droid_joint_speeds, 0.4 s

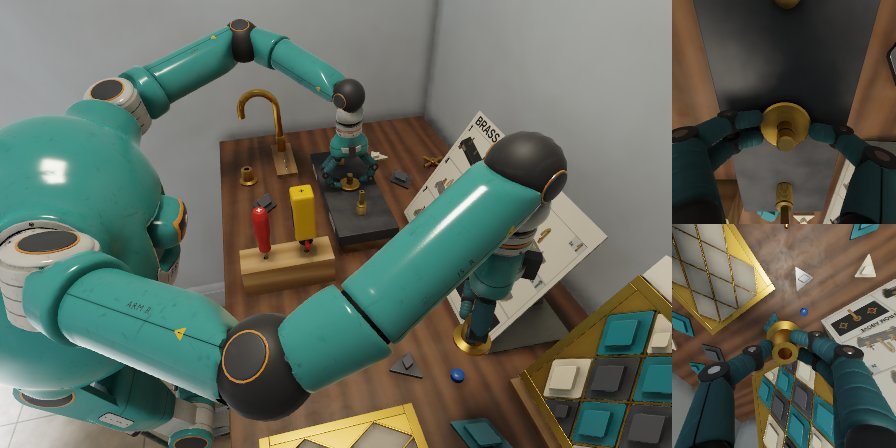R joints 101 66 -45 66 83 -116 -38, 585 -364 231, -1 0 -100, 50 87 0, 20, tips 0 -20 145, 12 14 146, -12 20 146. L joints 115 62 -95 91 -77 75 48, 552 199 66, 0 0 -100, 100 -3 0, 44, tips 0 33 130, 12 -28 131, -12 -28 131. Torso joints 419. Base. Camera 348 -658 692, 15 74 -65, 98 -21 -2

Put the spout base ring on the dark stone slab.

[0.00, 0.00, 0.00, 0.00, 0.00, 0.00, 0.00, 0.96, 0.000, 0.000, 0.000, 0.000, 0.000, 0.000, 0.000, 0.000, 0.000, 0.03, 0.02, 0.01, 0.00, 0.02, 0.04, -0.01, 0.58, 0.000, 0.011, 0.011, 0.000, -0.019, 0.010, 0.000, -0.019, 0.010, 0.000, 0.000, 0.000, 0.000]
